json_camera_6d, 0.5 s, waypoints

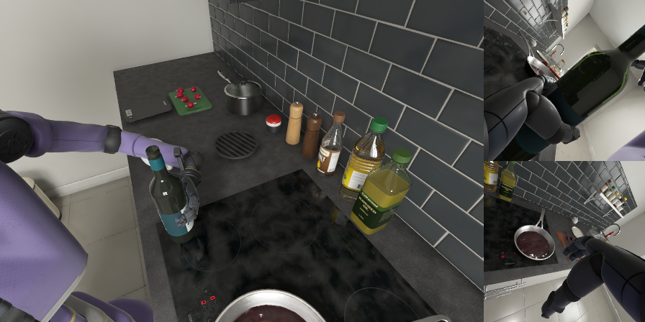R -254 156 246, 4 74 68, 94 21 -28, 83, tips 17 -11 104, 26 92 107, 7 92 107. L -182 126 620, -61 56 -57, -79 -40 46, 61, tips 16 -8 105, 26 -85 107, 7 -85 107. Camera 629, -4 -74 -68
{"right": {"position": [-0.254, 0.156, 0.246], "rotation": [0.350, -0.643, 0.681, 0.936, 0.211, -0.283], "gripper": 0.083, "thumb": [0.017, -0.011, 0.104], "index": [0.026, 0.092, 0.107], "middle": [0.007, 0.092, 0.107]}, "left": {"position": [-0.182, 0.126, 0.620], "rotation": [-0.030, -0.731, -0.681, -0.794, -0.396, 0.461], "gripper": 0.061, "thumb": [0.016, -0.008, 0.105], "index": [0.026, -0.085, 0.107], "middle": [0.007, -0.085, 0.107]}}

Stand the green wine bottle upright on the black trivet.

{"right": {"position": [-0.255, 0.156, 0.245], "rotation": [0.350, -0.645, 0.679, 0.936, 0.209, -0.284], "gripper": 0.083, "thumb": [0.017, -0.011, 0.104], "index": [0.026, 0.092, 0.107], "middle": [0.007, 0.092, 0.107]}, "left": {"position": [-0.182, 0.107, 0.603], "rotation": [-0.033, -0.732, -0.681, -0.794, -0.395, 0.462], "gripper": 0.045, "thumb": [0.020, -0.047, 0.095], "index": [0.026, -0.056, 0.105], "middle": [0.007, -0.071, 0.107]}}
